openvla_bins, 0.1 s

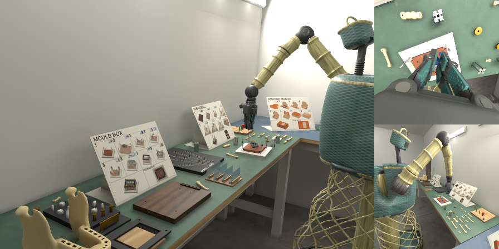R 406 13 2137, -4 97 23, 89 -7 46, 10. Base. Camera 1487, 4 -97 -22

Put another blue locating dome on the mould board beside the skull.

125 133 112 128 132 129 1 128 128 128
